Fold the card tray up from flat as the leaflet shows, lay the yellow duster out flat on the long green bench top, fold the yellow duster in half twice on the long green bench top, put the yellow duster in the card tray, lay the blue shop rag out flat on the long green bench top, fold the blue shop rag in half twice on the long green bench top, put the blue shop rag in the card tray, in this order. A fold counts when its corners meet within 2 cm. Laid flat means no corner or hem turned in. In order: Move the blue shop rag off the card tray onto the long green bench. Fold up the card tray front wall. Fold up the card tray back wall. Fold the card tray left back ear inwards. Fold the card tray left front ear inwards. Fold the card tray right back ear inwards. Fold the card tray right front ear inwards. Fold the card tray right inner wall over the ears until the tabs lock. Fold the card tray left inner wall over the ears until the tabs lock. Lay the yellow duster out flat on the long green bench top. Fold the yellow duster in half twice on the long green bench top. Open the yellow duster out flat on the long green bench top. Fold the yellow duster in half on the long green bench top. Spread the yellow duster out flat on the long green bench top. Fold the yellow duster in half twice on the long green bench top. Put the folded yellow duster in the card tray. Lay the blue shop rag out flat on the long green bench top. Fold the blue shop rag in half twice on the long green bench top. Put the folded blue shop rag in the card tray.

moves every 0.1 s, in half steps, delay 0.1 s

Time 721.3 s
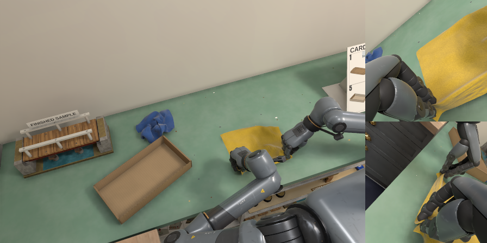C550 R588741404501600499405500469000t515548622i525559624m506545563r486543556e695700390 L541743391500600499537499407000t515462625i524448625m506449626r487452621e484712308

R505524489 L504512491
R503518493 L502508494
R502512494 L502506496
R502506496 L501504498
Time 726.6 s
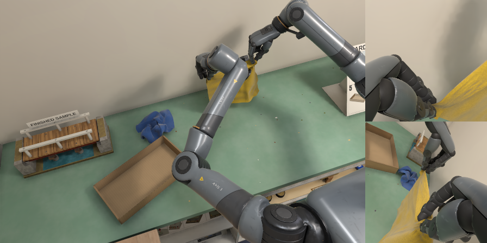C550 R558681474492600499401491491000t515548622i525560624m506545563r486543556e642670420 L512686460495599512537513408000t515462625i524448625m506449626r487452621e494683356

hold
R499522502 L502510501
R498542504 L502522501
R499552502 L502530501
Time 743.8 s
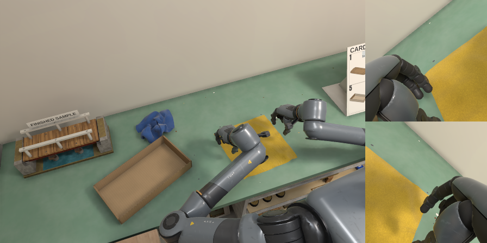C550 R584736434500600499461501592033t517513624i527580625m506544577r487540568e678715392 L530736412500600499537499407040t517482624i526425625m506425624r485424621e483706320

Rt501462485i504537483m500580522r494575536
R500500500t501475485m500560502r493575511
Rt500489490i501509493r496546493
Rm500511495
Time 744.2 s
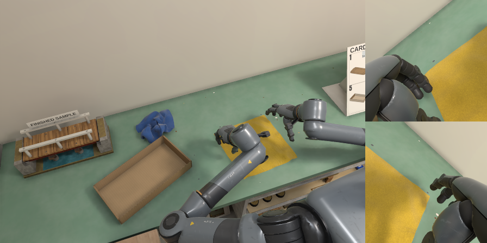C550 R584736434500600499461501592096t517472615i531627609m506620613r482607614e678715392 L530736412500600499537499407040t517482624i526425625m506425624r485424621e483706320

Rm500506497r499511494
hold
R498504499t500505504i499494505m500494505r500497504 L501502498
R496508500t500509509i499489510m500488510r501489509 L504508502e498498504
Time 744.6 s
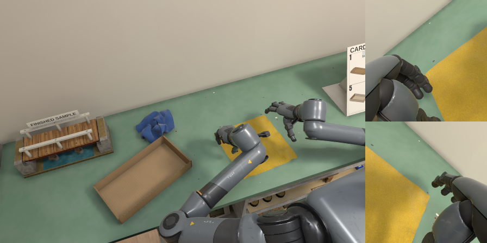C550 R584736434500600499461501592096t517464607i532630606m506631608r480629605e678715392 L530736412500600499537499407040t517482624i526425625m506425624r485424621e483706320

R494514500500502500500t500512509i499488509m500488509r501488509 L507514505
R492518499t500513508i499488509m500488509r501488508 L508516506
R490522498500502500500t500510505i498487509m500488508r501489507 L508518506500502500500
R490524498t500507503i499488507m500488506r501490507 L508522506
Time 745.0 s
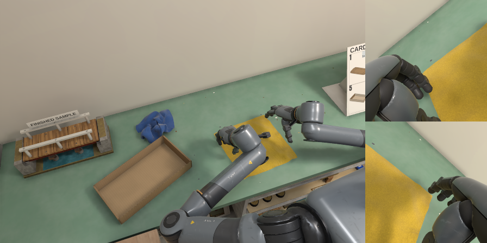C550 R583739434499600499461501592096t517475616i530617617m506618618r481617614e677716392 L531738413500600499537499407040t517482624i526425625m506425624r485424621e484707321

R490524498502502501500i499487505m500487503r501489504 L509522504
R492524499t500504501i499488503m500488501r501488502 L507522503
R494524500t500503502m500489501r501489500 L505522504
R494522498t500506503i499491501m500488501r501488500 L505520504500502500500
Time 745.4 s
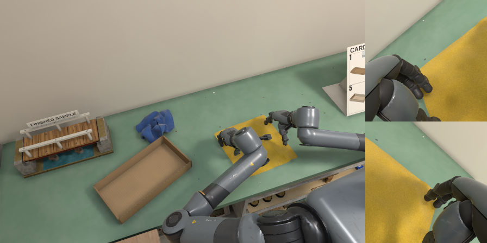C550 R581744433499600500463500593096t517483620i529602624m506602624r482603621e676718391 L533743414500600499536499407040t517482624i526425625m506425624r485424621e485709322

R496518498t500509503i499489500m500487500r501488500 L506516502
R498512499t500511502i499488500m500488500r501488500 L504512502
R498506499500502500500t500509501i499489500m500488500r501488500 L504508502
Rt500511500i499488500m500488500r501488500
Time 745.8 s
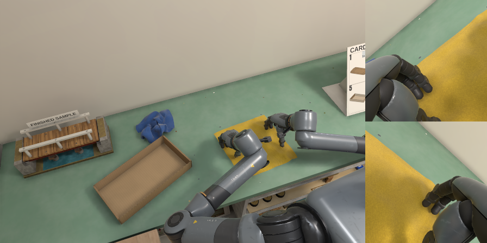C550 R580748433499600500462500593078t517493623i527588625m506587625r484588621e675719390 L534747415500600499535499406040t517482624i526425625m506425624r485424621e486710322

R500500500t500512500i499490500m500495500r500495500
Rt499513500i500495500m500495500r500495500
Rt499512500i500497500r500497500
Rt500512500
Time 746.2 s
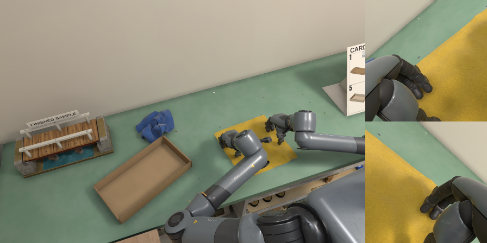C550 R580748433499600500463500593054t517507624i526577625m506577625r485578621e675719390 L534747415500600499535499406040t517482624i526425625m506425624r485424621e486710322

Rt500502500i500496500m500498500
Rt501506499i500494499m500497499
R500504500t500503500i500500499m500501500 L500504500
R500514500t500506500i500499500m500499500 L501512498
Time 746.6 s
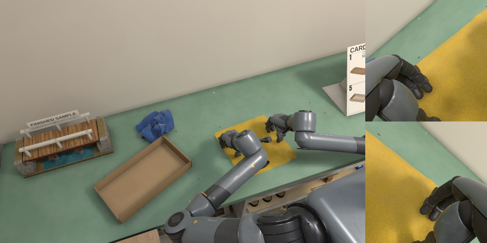C550 R580748433499600500463500593042t517515623i526573625m506574625r485576621e675719390 L534747415500600499535499406040t517482624i526425625m506425624r485424621e486710322

R500518500t500501500i500503500m500502500 L501518498
R500516500 L500516500
R501516498i500502500 L499514502
R500514500t500499501
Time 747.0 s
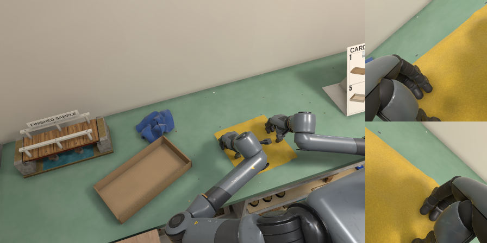C550 R580750433499600500463500593038t517519623i526574624m506574624r485575621e675720389 L535750415500600500535500406040t517482624i526425625m506425624r485424621e487711321

R500510500m500501501 L497512501
L497510501
Lt501499500
hold
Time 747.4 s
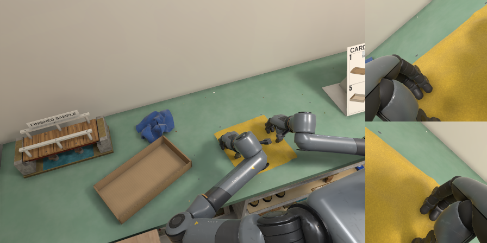C550 R580750433499600500463500593039t517520624i526575624m506575624r485575621e675720389 L535750415500600499535499406040t517482624i526425625m506425624r485424621e487711321

Rt500498500
Rt500497500
Lm500499501
hold
R500510500498500499500 L500508500
Lt501498499
R500508500t501497501
R500508500498498499500
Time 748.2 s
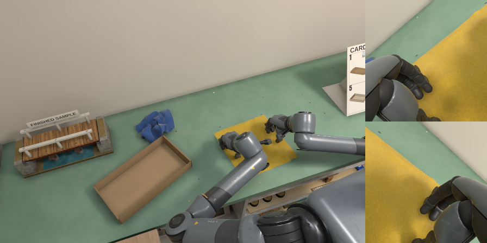C550 R580750433499600500463500593039t517519623i526575624m506575624r485575621e675720389 L535750415500600500535500406039t517481623i526425625m506425625r485424621e487711321

Lt500501500
R500508500498500499500 Lt499501501
Rt500498500m500502501
Lm500498501
Li500499500
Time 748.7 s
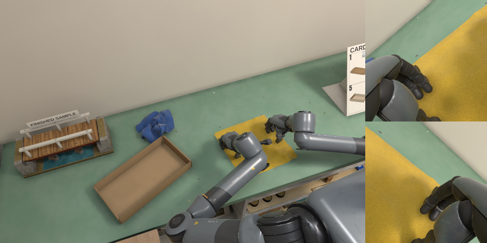C550 R580750433500600499463501593040t517518624i526575624m506575624r485575621e675720390 L535750415500600500535500406039t517481624i526425625m506425625r485424621e487711321

Lt500501500m500498500
Rt500499500
L497508501500500500500
R500510500
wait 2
Rt500505500i500496501m500496501r500495500 Lt500496500i500505500m500504500r501506500
Ri500496500m500495500
Rt500505500i500495500r500495500 Lm500505500r501506500
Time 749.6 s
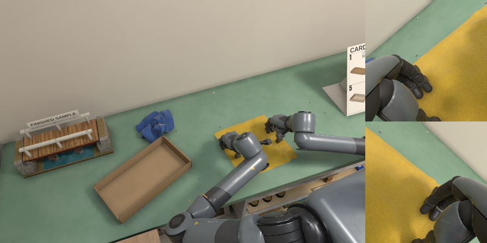C550 R580750433500600499463500593040t517518624i526574625m506574625r485575621e675720390 L535750415500600500535500406039t517481624i526425625m506425624r485425621e487711321

Rt500505500i499494500m500495500r500495500 Lt500495500i500505500m500505500r501506499
Rt500505500m500495500r500495500 L497510501i500505500m500504500r501506500
R502508501t500505500i500495500m500495500r500495500 Lt500495500i500505500m500505500r501506500
Rt500505500i499494500m500495500r500495500 L497510501t500495500i500505500m500505500r500505500
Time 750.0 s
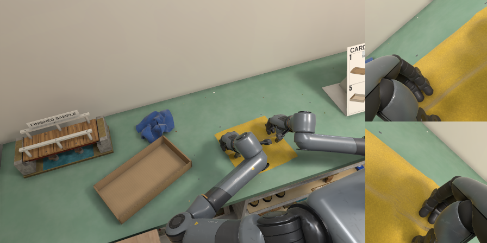C550 R579750433499600499463500593028t517524624i525568625m506568625r486568621e675720390 L535750415500600500535500406030t517478624i525432625m506431624r486434621e487711321

R500510500t500505500i499494500m500495500r500495500 Lt500494500i500505500r501506500
R499510502t500505500i499494500m500495500r500495500 L497508501t500494500i500505500m500505500r501506500
Rt500506500i499494500m500495500r500495500 Lt500493500i500505500m500505500r500505500
Rt500506500i499494500m500495500r500495500 Lt500493499i499505500r501506500
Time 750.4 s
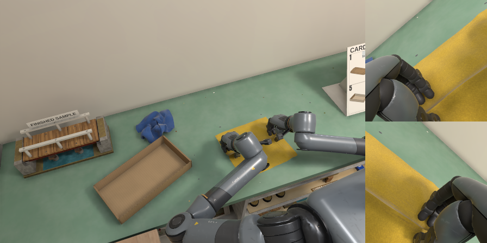C550 R580750433499600499463501593017t517528624i525562625m506562625r486562621e675720390 L535750415500600500535500406022t517476624i525437625m506436624r486441621e487711321

Rt500507500i499494500m500495500r500495500 Lt500492499i499505500m500505500r501506500
Rt500507500i499494500m500495500r500495500 Lt500492499i499506500m500505500r501506500
Rt500507500i499493500m500495500r500495500 Li499506500m500505500r501506499
Rt501508499i499493499m500495500r500495500 L499510502t500495500i499506500m500505500r500505499
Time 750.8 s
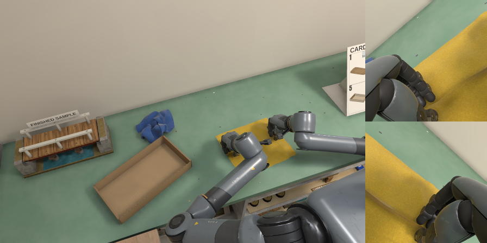C550 R580750433499600499463501593005t516534624i524555625m506556625r487556621e675720390 L535750415500600500535500406009t516468623i524443625m506442625r487448621e487711321

R502510501t501508499m500495500r500495500 Lt500496500i499506499m500505500
Rt501506499m500494500r500495500 Lt500496500i500505499m500505500
R501508503t501510497i499494498m500498499 Lt501495500m500505500
Rt502516495i499489496m500497498 Lt501498500i500502500m500501500
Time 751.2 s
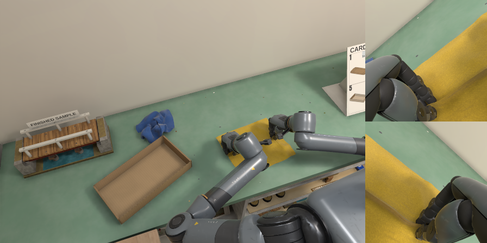C550 R580750433499600499463501593000t516537625i524552625m506550625r487550621e675720390 L535750415500600500535500406000t516465624i524449625m506448625r487452620e487711321

Rt503522493i499487495m500496497 L498510499t501491498i499506498m500503499
R500510500t502521493 Lt502484495i499510496m500505497
Lt502481493i499512495m500506497
Ri499487495
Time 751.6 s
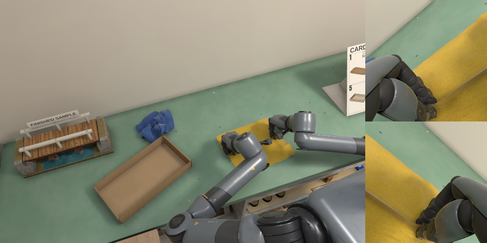C550 R580750433499600499463501593000t516538625i524551625m506551625r487548621e675720390 L535750415500600500535500406000t516464624i524449625m506449625r487452620e487711321

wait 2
R499504502 L497504501
R499498502 L497498501
R500490500 L499488502
R501482498503500499500 L500480500
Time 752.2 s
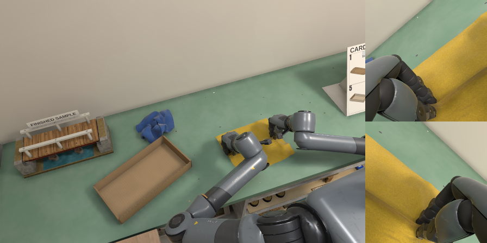C550 R579750433500600498463501593000t516538625i524551625m506551625r487548621e674720390 L535749415500600500535500406000t516463624i524450625m506450625r487452620e487711321

R501478498 L503476499
R499476497 L503478499498500499500
R498476499 L500478500
R498478499 L500478500
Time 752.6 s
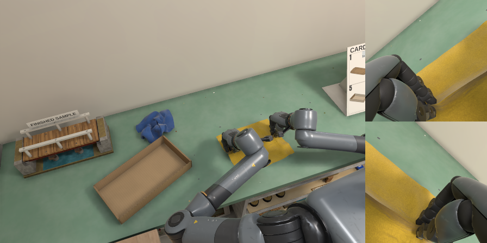C550 R580745433500600500463500593000t516538625i524551625m506551625r487548621e674719391 L535744415500600499535499406000t516463624i524450625m506450625r487452620e486710322

R501480498 L501480498
R501482498 L503482499
R500486500 L500486500
R500490500 L500490500
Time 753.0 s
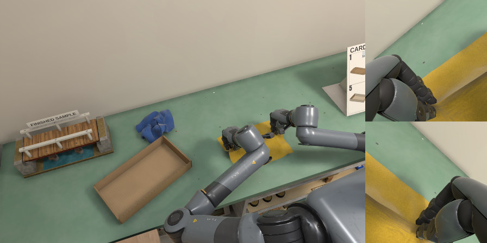C550 R579741432500600500463500593000t516538625i524551625m506551625r487548621e673719392 L535740415500600499535499406000t516463624i524450625m506450625r487452620e486709323

hold
hold
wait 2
R501492498 L501492498
R500482496 L503482497
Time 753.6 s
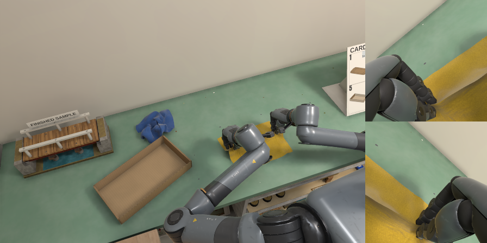C550 R579740432500600500463500593000t516538625i524551625m506551625r487548621e673718392 L535739415500600499535499406000t516463624i524450625m506450625r487452620e486709324

R500472494501498503500 L504470495
R501464492 L503464493
R504462491 L504462491
R502460490e495488513 L506462492502500501500e494486508
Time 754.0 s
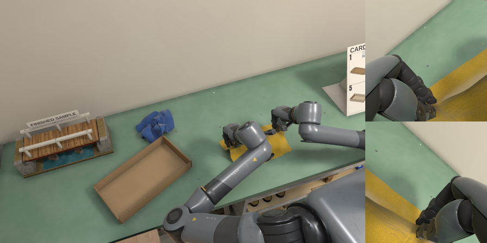C550 R580734431499600500462500593000t516538625i524551625m506551625r487548621e673718393 L536734414500600499535499406000t516463624i524450625m506449625r487452620e486708325

R503462488 L505464489
R504462486 L505462487
R504466484 L507464483
R505466483 L507466483t503483494
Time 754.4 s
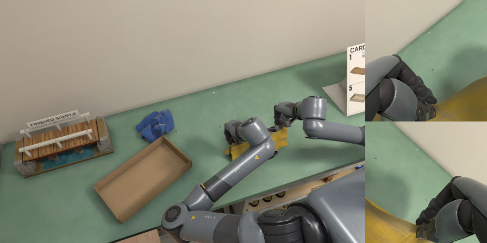C550 R580726429499600500462499593000t516538625i524551625m506551625r487548621e671716396 L537726411500600500535500406000t515463624i524450625m506449625r487452620e485705326

R507468483 L507468483
R506472485 L506472485
R505480489 L505480489
R504484491 L503486493
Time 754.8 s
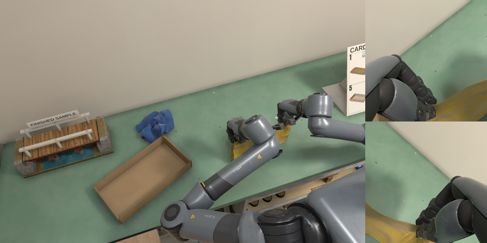C550 R582719425499600500462500593000t516538625i524551625m506551625r487548621e670715397 L538719408500600500535500406000t516463624i524450625m506450625r487452620e484704327

L504492495
hold
R500500500 L500500500
hold
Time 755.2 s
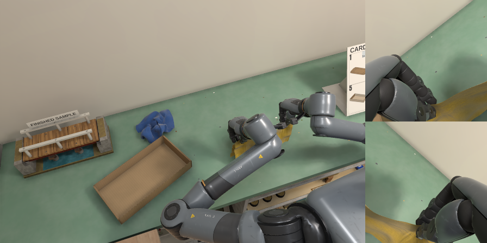C550 R582717424499600500462500593000t516538625i524551625m506551625r487548621e669715397 L539717407500600500535500406000t515463624i524450625m506450625r487452620e484704328

hold
hold
hold
hold
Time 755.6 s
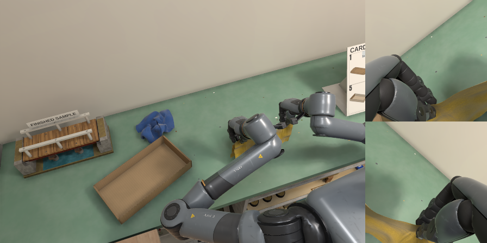C550 R582717424499600500462500593000t516538625i524551625m506551625r487548621e669715397 L539717407500600500535500406000t515463624i524450625m506450625r487452620e484704328

hold
hold
hold
hold
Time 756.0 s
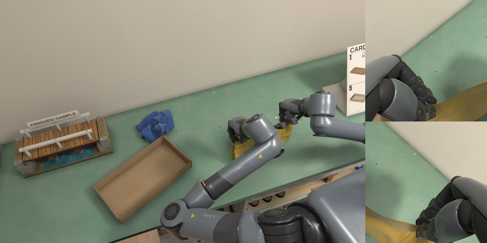C550 R582717424499600500462500593000t516538625i524551625m506551625r487548621e669715397 L539717407500600500535500406000t515463624i524450625m506450625r487452620e484704328

hold
hold
hold
hold
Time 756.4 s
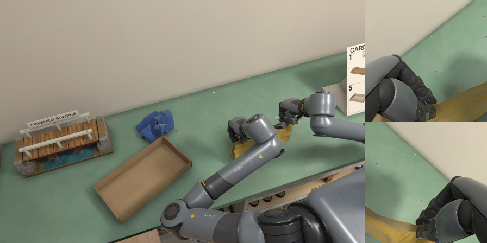C550 R582717424499600500462500593000t516538625i524551625m506551625r487548621e669715397 L539717407500600500535500406000t515463624i524450625m506450625r487452620e484704328

R500502500 L500502500
R500512504 L498512504
R500526511498500499500 L494526508498500499500
R494532526496500498500 L488532523496500498500
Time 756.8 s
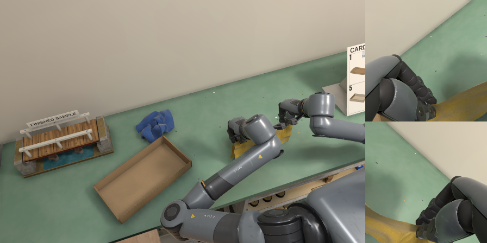C550 R582719425499600500462500593000t516538625i524551625m506551625r487548621e670715397 L538719407500600500535500406000t515463624i524450625m506450625r487452620e484704328

R485534541493500497500 L483534541493500497500
R479534550488500497500 L481534551489500495500
R479534552486500496500 L478534554487500495500
R481534551487500495500 L480532552487500495500e509492530
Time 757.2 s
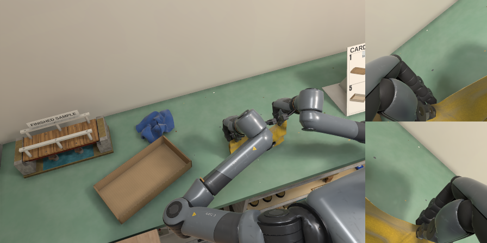C550 R579726433502600493462507592000t516539625i524551625m506551625r487548621e668715397 L535726416503600493535492407000t515463624i524450625m506450625r487452620e486705330

R482534549485500494500 L482534549487500495500
R483536547484500496500 L481536546485500494500
R483538547484500496500 L481538546485500494500
R483540547485500494500 L483538547485500494500
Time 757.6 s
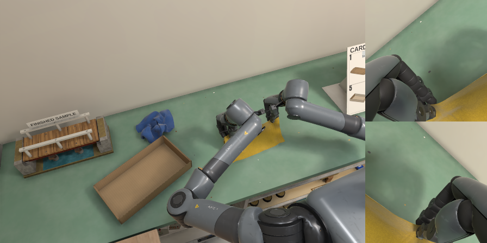C550 R575734444506598481463520591000t516539625i524551625m506551625r487548621e662714401 L531734426507598481535480408000t515463624i524450625m506449625r487452620e489704336

R482538549487500495500 L483538547485500494500
R482536549487500495500 L480536548485500494500
R480532548485500494500 L480534548485500494500
R481526546487502495500 L483526547487500495500
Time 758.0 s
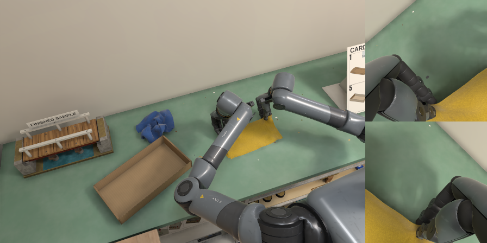C550 R571742454511595470464532588000t516539625i524551625m506551625r487548621e653712405 L527742436512594469533467412000t515463623i524450625m506449625r487452620e494703345

R482520542489502495500 L484520543491498496500
R487514536493500497500 L485512535494498498500
R489506526496500498500 L490506524496500498500
R495500513 L495502511
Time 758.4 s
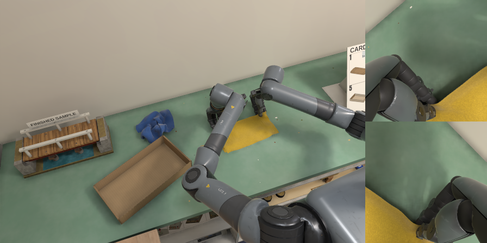C550 R568746462514591462466541585000t516539625i524551625m506551625r487548621e643707408 L523746445515591462532459415000t515463623i524450625m506449625r487452620e500700354

L498500504
hold
hold
R498502506488500497500 L498500506489500495500i499511496
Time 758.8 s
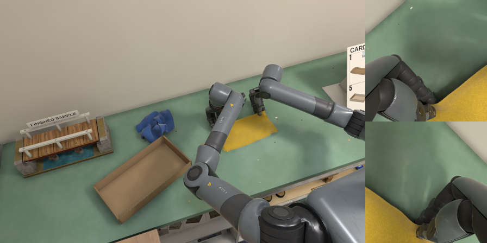C550 R567746463514591462466540585000t516539625i524551625m506551625r487548621e642706409 L523746446515591462532459415000t515463623i524450625m506449625r487452620e501699355

R496502509479500493500t502512495i499493497m500499498r500504500 L496502509480500492500t503489496i500505498m500500498r500495501
R494500508485500494500t501499498i501505499m500508499r499511500 L499500508485500494500t502501499i501493500m500491500r499489501
Rt501490499i501514501m500513500r499516501 L498500504t501509500i501491499m500487500r499485501
R498498504t501489499i502516500m500515500r499511500 L498498504t501511500i502483500m500486500r499490500
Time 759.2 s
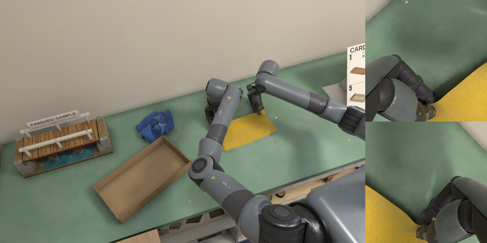C550 R567747465517586453467550580000t516538623i524553625m506555624r487554621e636703410 L523746447518586453530450419000t516462623i524447625m506445624r487446621e505696360

R497496507t501489500i501513499m500509500r499509500 L497496507t500510501i501487500m500491500r499491500
R494496515t500495500i500504499 L494496515t500504500i501493500m500496500
R492494520502500501500 L492492520502500501500i500499500
R494480519511500505500 L493482517511500505500
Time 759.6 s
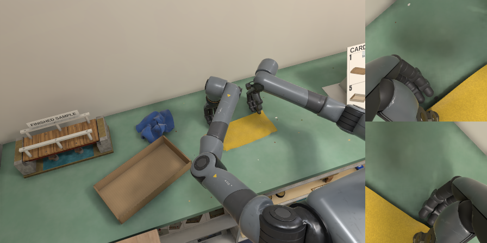C550 R566746467517587453467550580023t517527623i525567624m506566624r486566621e634701411 L522745449518587453530450419023t517473623i525433624m506434624r486435621e507695362

R497468512518500508500e528500505 L495470511518500508500
R497462507515500506500 L495462507515500506500
R497466507 L497464507
R497480507 L496480509
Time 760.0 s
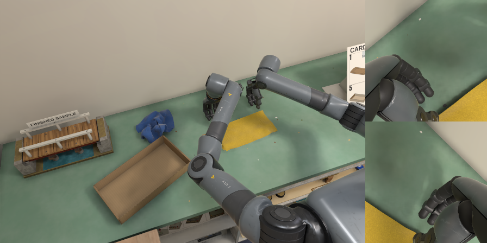C550 R565739470513592462465540585023t517527623i525566625m506566624r486566621e637700412 L521739452515591462532459414022t517472623i525434625m506433624r486434621e504694361

L498496506
hold
hold
hold
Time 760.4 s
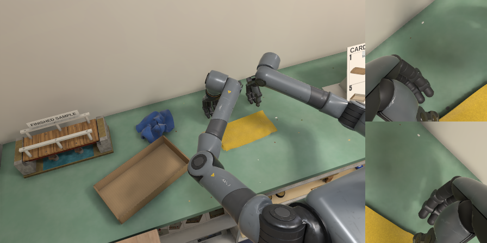C550 R564738471514591462465541585023t517527623i525566625m506566624r486566621e636699412 L520738453515591462532459415022t517472623i525434625m506433624r486434621e505693361

hold
R500500494502492501500t500494500i501506500m500506500r499506500 L502500501502508501500t500506500i501494500m500494500r499493500
R502498486505482504500t500490500i501510500m500510500r499511500 L506498500506516500500t500511500i501490500m500490500r499489500e488498493
R503496477506474507500 L512494498509526499500
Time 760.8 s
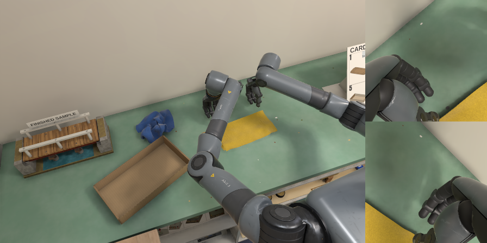C550 R564738470515592463462539583028t517524623i526569625m506569624r485569621e637699412 L520738453513592462529460413028t517475623i526431625m506431624r485431621e504693361

R504494469508468508500 L515492495511532500500
R503494467508466508500 L515494495511534500500
R502494468508466508500 L514494497512534498500
R503494471506464507500 L512494498512534498500
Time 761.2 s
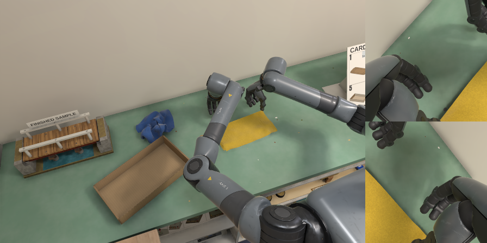C550 R565737464517595473441532574042t517517623i526576625m506576624r485577621e644703411 L523736453505594468507467406043t517483623i526424625m506424624r485423621e501693359

R506496470506464507500 L512494498511534500500
R504494469508466508500 L514494497511534500500
R504494469508466508500 L515494495512534498500
R503494467506464507500 L512494496512534498500
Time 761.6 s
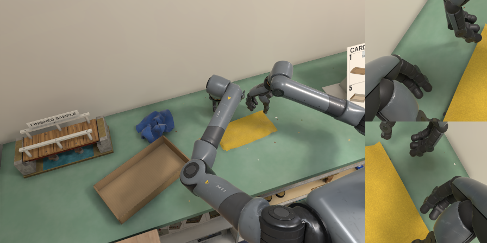C550 R566736458518597483422524557042t517517623i526576625m506576624r485577621e651705409 L525735452497597476482475405043t517483623i526424625m506424624r485423621e499695356

R502494468506466507500 L512496496512536498500
R498498469505466509500 L517500496510536498500
R495500470505464509500 L521502496508534497500
R490502468501464509500 L524502499506534496500
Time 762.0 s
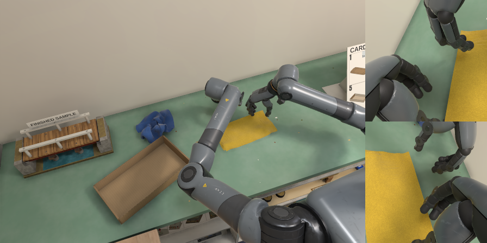C550 R566735451515599492408517535042t517517623i526576625m506576624r485577621e656707407 L529735452493599485457483411043t517483623i526424625m506424624r485423621e497696353

R485502468499464508500 L524504499507536494500
R483506469499464508500 L525506497505536493500
R481508468499466508500 L528506496505534493500
R481506468499466508500 L529504499505534493500
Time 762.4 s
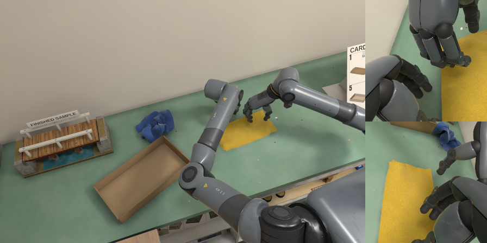C550 R562736445511599496401511509042t517517623i526576625m506576624r485577621e658708406 L534736452494599491435489425043t517483623i526424625m506424624r485423621e498696354

R484506470501464509500 L527504498505536493500
R484506470501464509500 L527504498507536494500
R483506469499466508500 L525506497507534494500
R484504472499468508500 L522506498504532495500
